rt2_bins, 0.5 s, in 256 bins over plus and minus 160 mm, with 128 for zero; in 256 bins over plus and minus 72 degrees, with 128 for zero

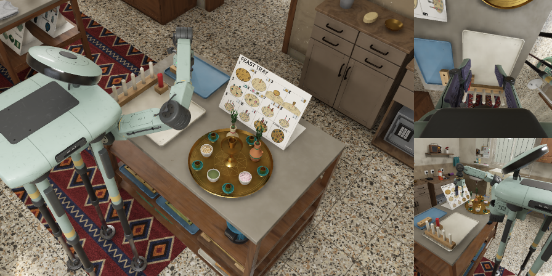R 638 -46 1084, -1 7 -100, -99 -14 0, 50. Base. Camera -315 -1086 2377, 46 43 -78, 69 -73 1

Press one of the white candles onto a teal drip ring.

0 113 220 116 124 128 128 149 128 128 128
